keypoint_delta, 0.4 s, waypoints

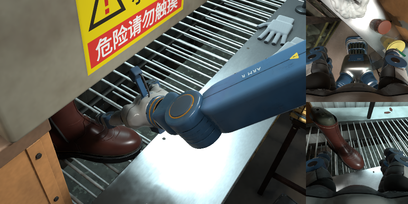R -40 479 468, -52 53 67, 78 -3 63, 108, tips 0 -66 115, 15 65 117, -15 64 118. L -216 354 -133, 0 100 0, -14 0 99, 115, tips 0 72 116, 15 -71 117, -15 -71 117. Camera 682, 2 71 71, 100 -2 0

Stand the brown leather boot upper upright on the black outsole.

R501499500498500499507500502t500500500i500500500m500500500 L500499500500500500500500500
